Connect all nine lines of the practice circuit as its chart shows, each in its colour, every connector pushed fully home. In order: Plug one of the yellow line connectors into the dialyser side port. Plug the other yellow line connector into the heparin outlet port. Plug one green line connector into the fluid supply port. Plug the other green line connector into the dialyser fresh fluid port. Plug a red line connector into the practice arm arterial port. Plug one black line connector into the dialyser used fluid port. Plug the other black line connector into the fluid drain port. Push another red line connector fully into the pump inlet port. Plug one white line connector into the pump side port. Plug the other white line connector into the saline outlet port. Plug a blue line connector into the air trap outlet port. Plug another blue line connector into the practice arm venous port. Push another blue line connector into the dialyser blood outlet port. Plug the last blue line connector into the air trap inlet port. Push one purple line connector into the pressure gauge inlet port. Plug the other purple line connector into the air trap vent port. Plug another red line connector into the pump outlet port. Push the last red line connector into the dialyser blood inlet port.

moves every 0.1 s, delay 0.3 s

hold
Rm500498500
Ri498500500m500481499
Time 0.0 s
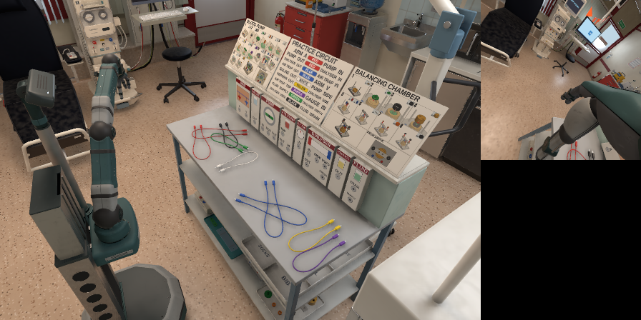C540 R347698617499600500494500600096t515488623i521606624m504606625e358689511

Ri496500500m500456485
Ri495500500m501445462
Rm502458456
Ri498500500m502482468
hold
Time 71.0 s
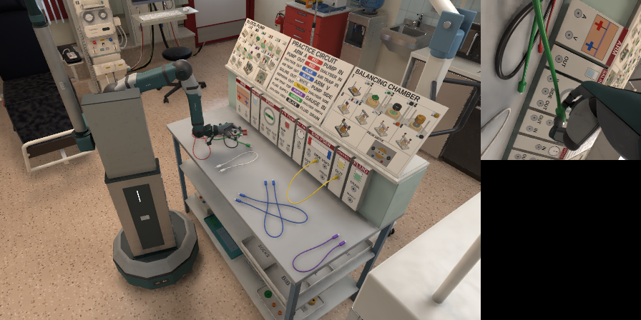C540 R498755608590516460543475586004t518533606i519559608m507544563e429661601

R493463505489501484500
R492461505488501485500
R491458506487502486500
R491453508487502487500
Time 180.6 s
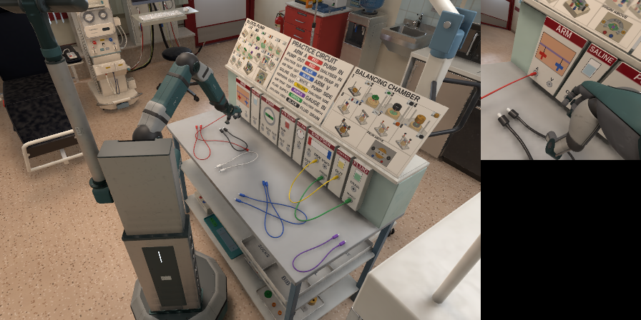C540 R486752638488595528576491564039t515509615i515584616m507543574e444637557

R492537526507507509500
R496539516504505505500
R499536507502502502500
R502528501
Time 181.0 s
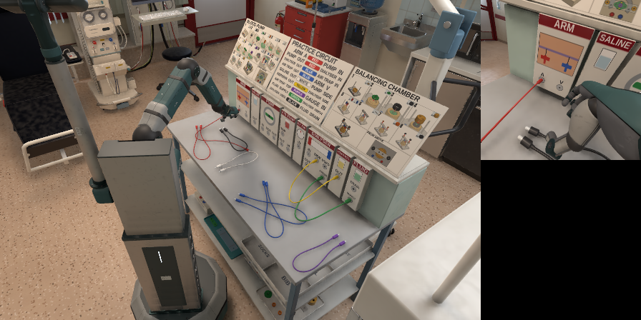C540 R479764653477588542586499551039t515509615i515584616m507543574e444650566

R503521500
R502511500
hold
hold
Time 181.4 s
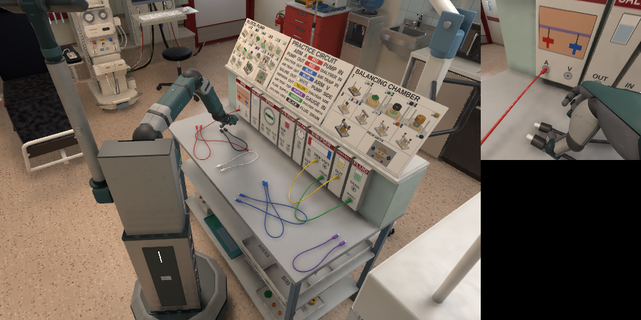C540 R479775655476587544587500549039t515509615i515584616m507543574e446661570

hold
hold
R499504508
R498509515500499500500
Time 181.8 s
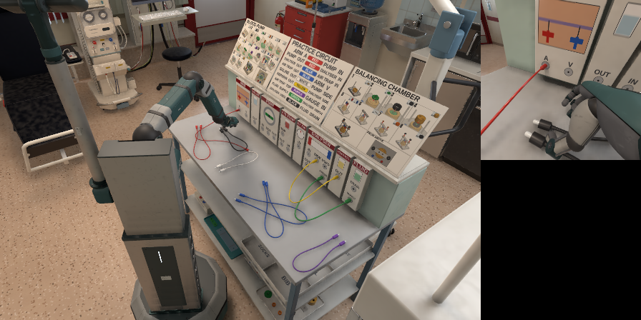C540 R479777655476587544587499549039t515509615i515584616m507543574e446661570

R497513515500498500500
R497514512
R499512506
R500510502
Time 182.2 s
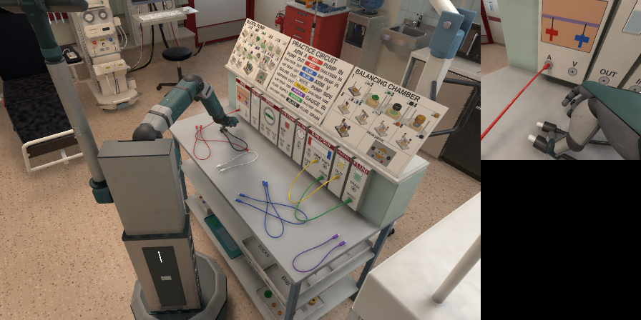C540 R478781659475587543586500550039t515509615i515584616m507543574e445667572

R500506500
R500502499
R497500497
R494500496500499500500
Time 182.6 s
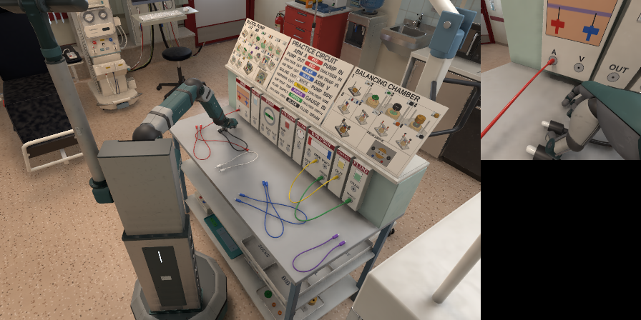C540 R478784661475587543586500551039t516510615i515584616m507543574e445671573

R491500494
R489500493500499500500
R490500493500499500500
R492500495
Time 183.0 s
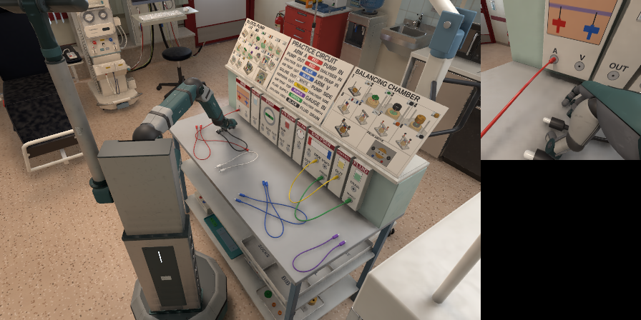C540 R476784659474587543586500551039t515510615i515584616m507543574e444669573

hold
R498500499
R499500500
hold
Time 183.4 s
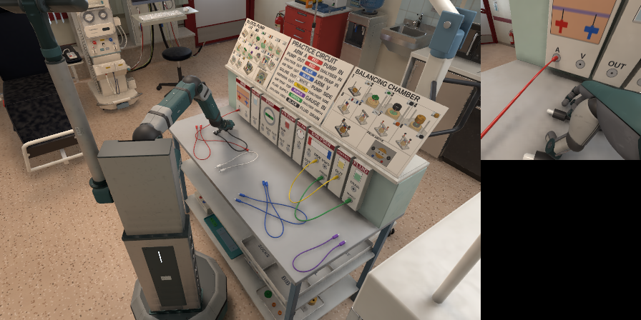C540 R472784657474587543585500552039t515510615i515584616m507543574e443668573

hold
hold
hold
R501496500t501510492i501488492
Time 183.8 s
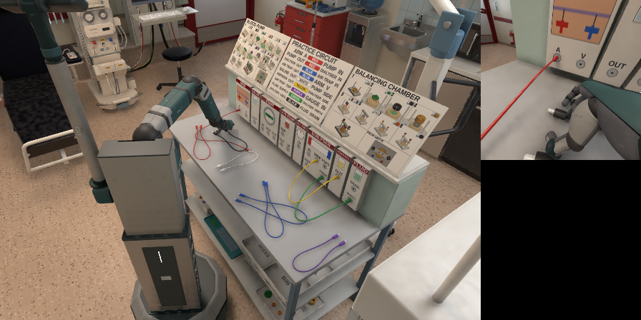C540 R472784657474587543585500552039t515510615i515584616m507543574e443667573

R503493501t501512491
R504494502i501490493
R504498503t501506497i501494498
R503502503t501502499
R502506502
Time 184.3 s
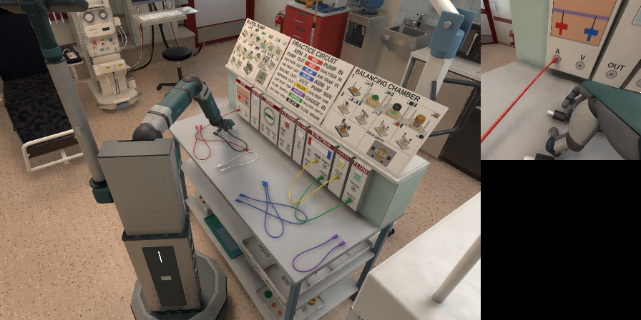C540 R473783657474587543585500552024t516519608i516573609m507543574e443666572

R500508500t500501500
R500509500t499500500i500498500
R500507501t500504499i501495498m500500499
R501505501t500501499i500498499m500500501
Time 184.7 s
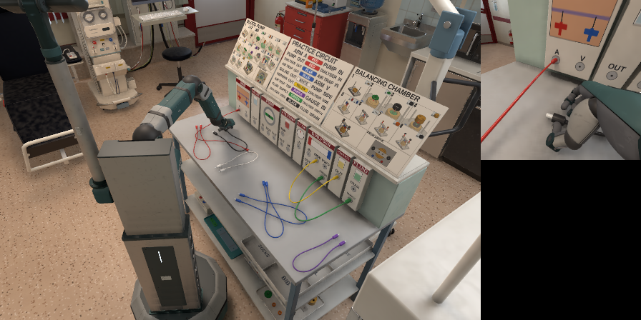C540 R474785658474587543585500552018t517523606i517568608m507543574e444669573

Rt501505499i501496499m500500498
R500501499t501501501i500503501m500500501
Rm499500502
Rt500499501
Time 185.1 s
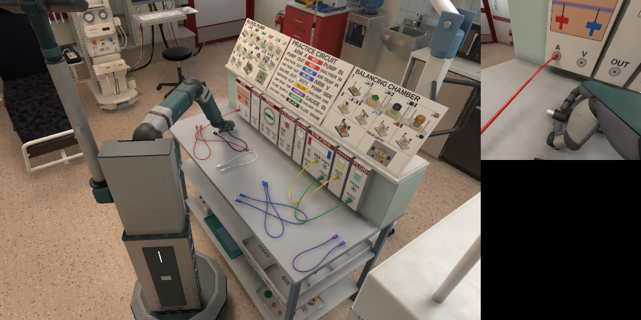C540 R474787659474587543585500552014t517525606i518565607m507543573e444671573

R499501501
R499501501
Rm500501501
Rt500505500i500495500
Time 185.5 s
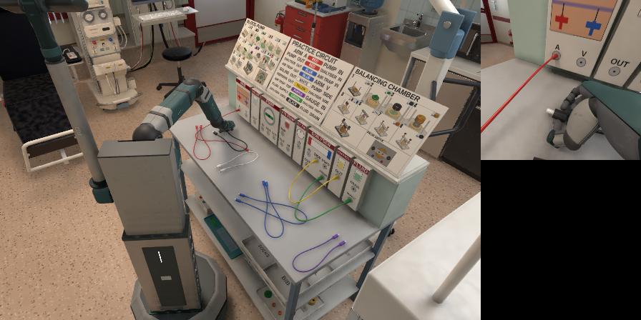C540 R474787658474587543585500552014t517526607i518568608m506543574e444671573

R499501500
R498501500i500495500
R498500500t500498500i501495500m500500501
Ri501495500
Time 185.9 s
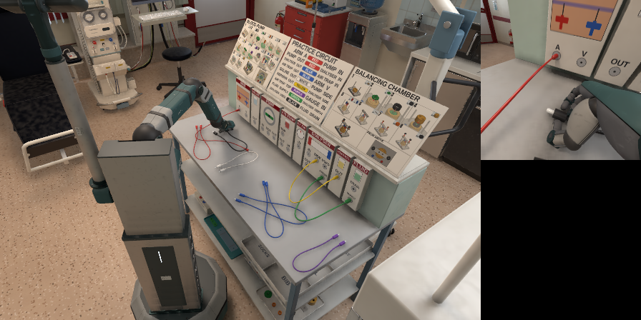C540 R474787659474587543585500552012t517528607i518566608m506544574e444671573

Ri501495500
Ri500495500
Ri500495500
Ri500499500
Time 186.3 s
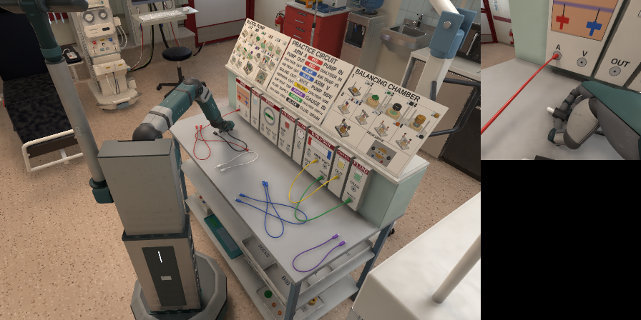C540 R473787658474587543585500552009t517528607i519560608m506544574e444670573

Rt501509497i501494496m500500498
R501500500t502516493i503487491m500500497
Rt502520490i504483488
R500500500m500500497
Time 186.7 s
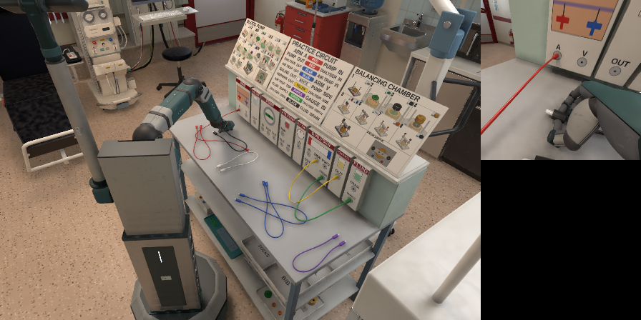C540 R473787658474587543585500552009t517527607i519557608m506544574e444670573

Rt501518491i504481488m500500497
Rm500500497
Rm500500497
hold
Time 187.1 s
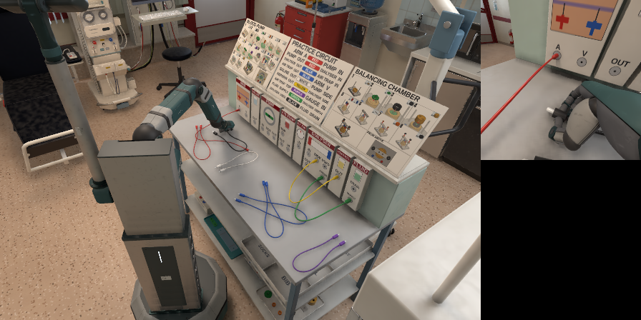C540 R474787659474587543585500552004t518532606i518557608m506544571e444671573

Rt502518490m500500497
hold
Rm500500497
R500499500501500500500
R500497499502500499500
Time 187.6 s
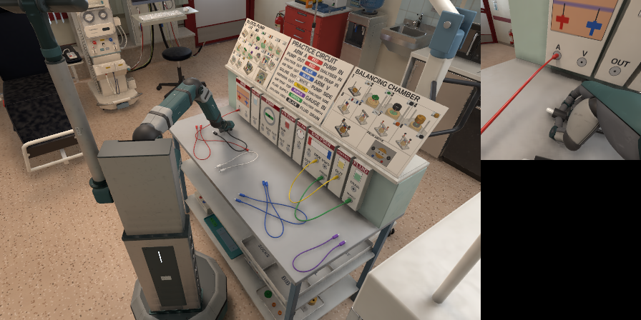C540 R474787658474587543585500552004t518532607i519557608m506544566e444671573

R501494499504501499500m500501498
R501491499506501498500
R500489498507501498500
R500487498508501498500
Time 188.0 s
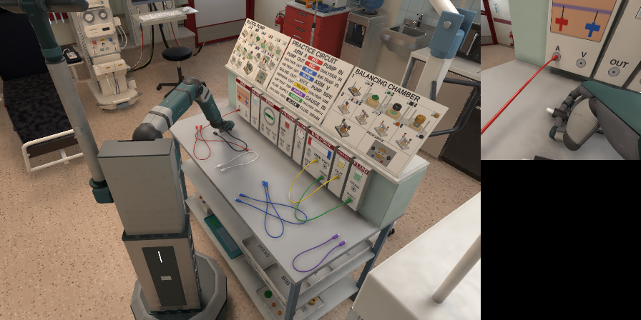C540 R474785658475585547586497551004t518532607i519558608m506544563e444670573

R501486498509502498500
R501485497510502499500
R501482497511503499500
R502480497513503499500
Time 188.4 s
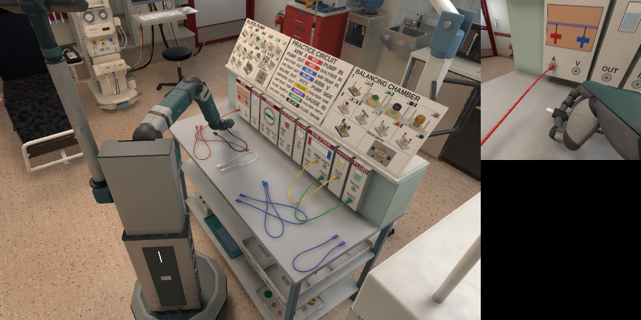C540 R474779658479579557587488549004t518532607i519557608m506545562e444667572

R502478495515504499500
R502477493517504499500
R502475492518504500500
R502474492518504501500
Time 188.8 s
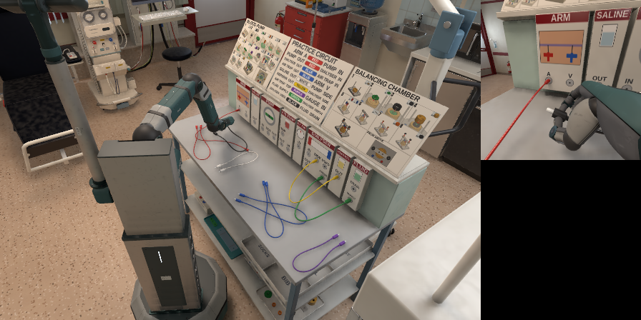C540 R475771657483569570588479542004t518532607i519557608m506545562e444664571

R503471491518504502500
R503469488518504503500
R504468487518503504500
R505467487518503505500
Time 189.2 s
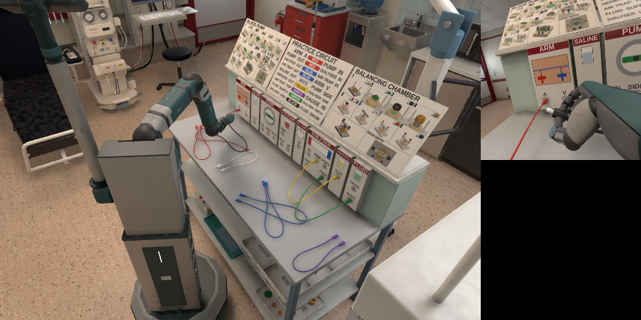C540 R477757653487545588591470529004t518532607i519557608m506545562e445662570

R507465488517503506500
R507464487517502507500
R507461486517502507500
R507460486516501506500
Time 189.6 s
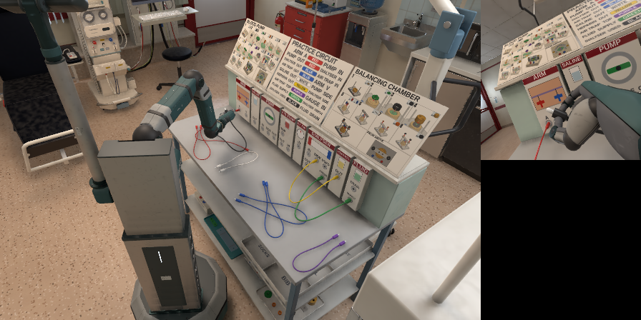C540 R479743648489524596594471518004t518532607i519557608m506545562e447658568

R508458486515501506500
R509457484514501507500
R510455482513501507500
R509454482513500507500
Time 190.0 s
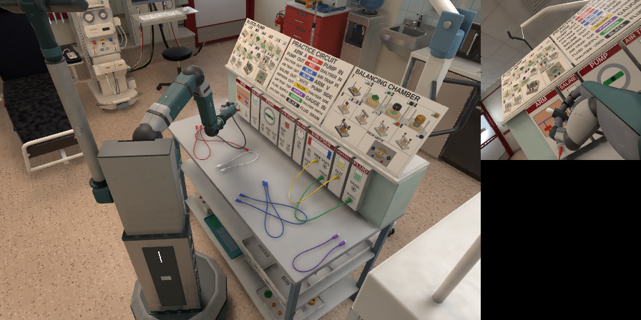C540 R482723641490498599597479510004t518532607i519557608m506545562e447650564

R507464486510500505500
R504483493
hold
hold
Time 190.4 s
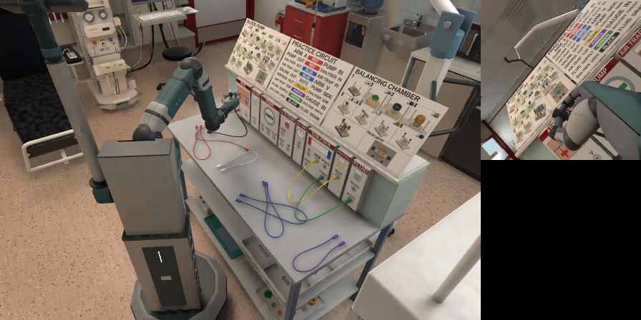C540 R486706635491482598599486506004t518532607i519557608m506545562e447640558

R500500500
hold
hold
hold
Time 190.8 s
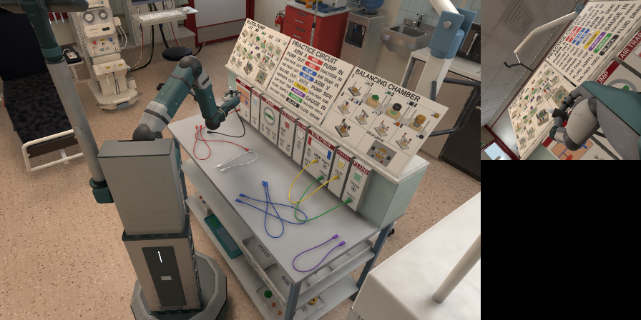C540 R486706635491482598599486506004t518532607i519557608m506545562e447639557

hold
R504479493505500503500
R508458485509500505500
R511450480510501505500
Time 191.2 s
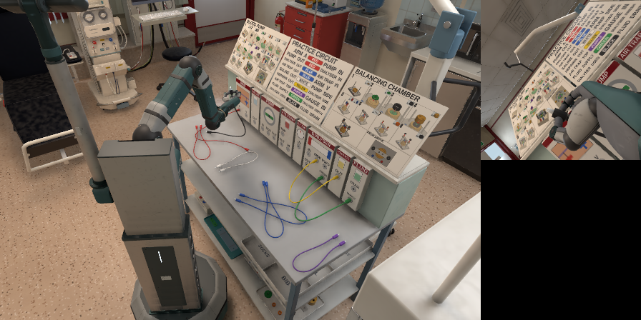C540 R486705634491481598599486506004t518532607i519557608m506545562e447639557

R513453480509501505500
R516455479508502505500
R518457477507503504500
R518460475506503503500
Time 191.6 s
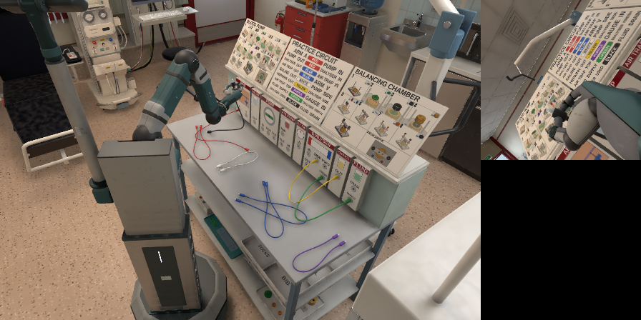C540 R491684626494467594600494504004t518532607i519557608m506545562e444628548

R519464475506504503500
R522467474505505502500
R525471471504506502500
R529473468504507501500
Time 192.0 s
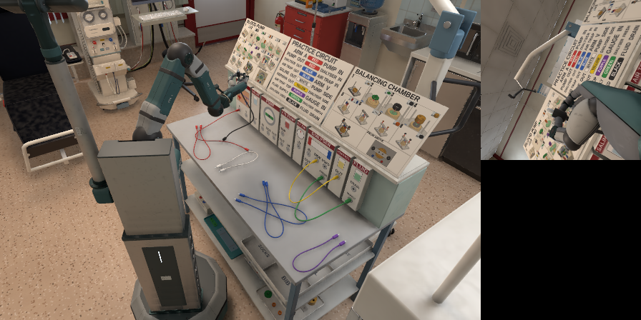C540 R498669617500459591600498499004t518532607i519557608m506545562e441618537

R531476466504508501500
R532479465503508501500
R532481465502508501500
R531483466502509500500
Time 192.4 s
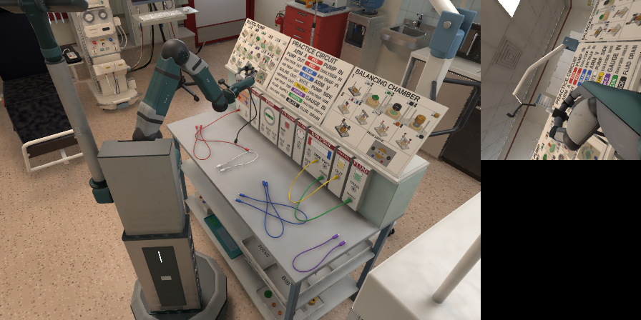C540 R510657604509454589599500490004t518532607i519557608m506545562e440612527

R530487468501508500500
R525490473500507500500
R521493477500506500500
R519494480500505500500
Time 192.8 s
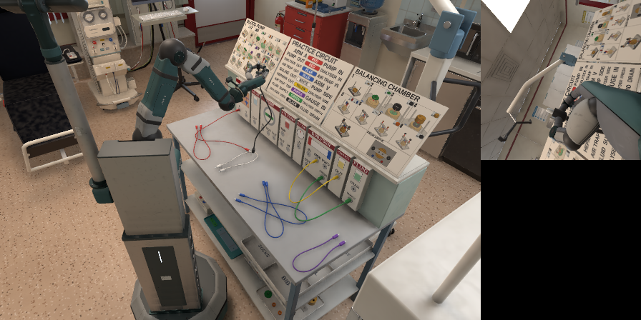C540 R523650591520452586598501478004t518532607i519557608m506545562e440610520

R518494481500505501500
R517494482500505501500
R514494484500504500500
R510496489t501517490i504480486
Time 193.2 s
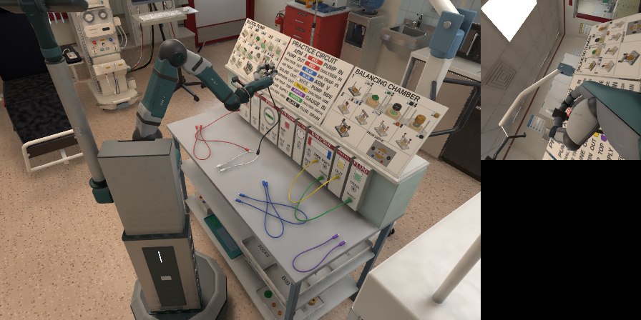C540 R531647582527453584595501470004t518532607i519557608m506545562e440609517

R506498494500501500500
R503499497500501500500
hold
hold
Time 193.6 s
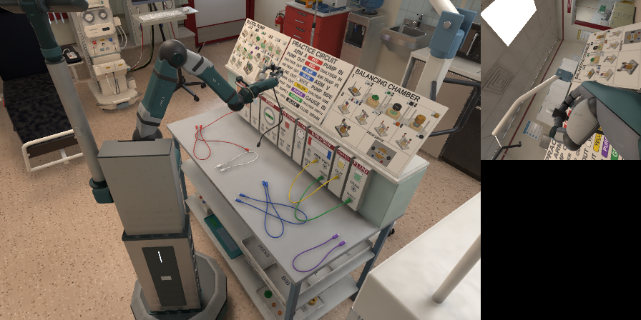C540 R536646578530453583594502467004t517532607i519557608m506545562e441609515

hold
hold
hold
hold
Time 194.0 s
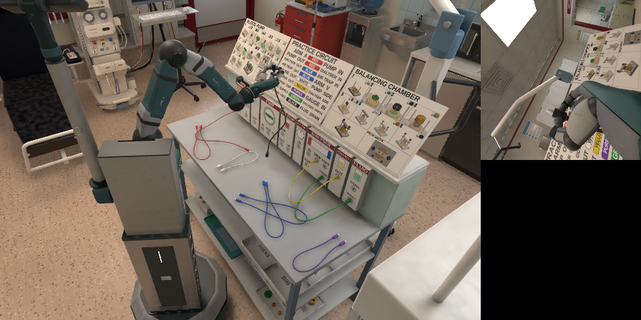C540 R536646577530453583594501466004t517532607i519557608m506545562e441609515

hold
hold
hold
hold
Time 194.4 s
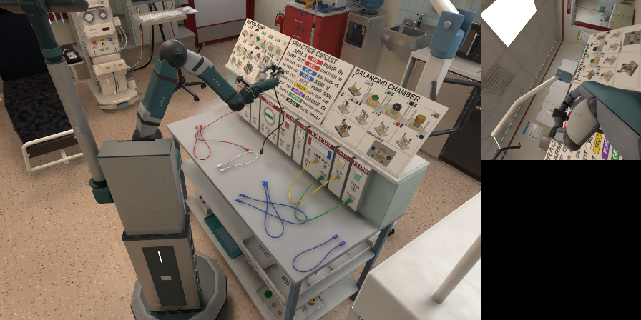C540 R536646577530453583594501466004t517532607i519557608m506545562e441609515

hold
hold
hold
hold
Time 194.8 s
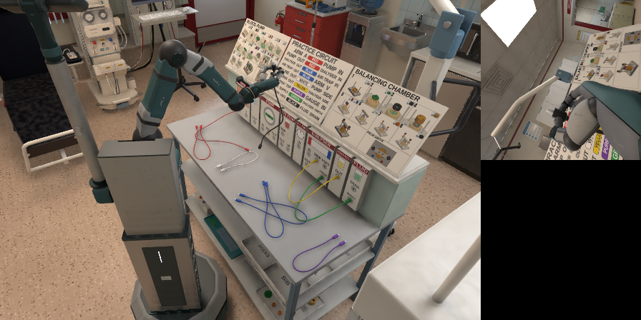C540 R536646577530453583594501466004t517532607i519557608m506545562e441609515

hold
hold
hold
hold
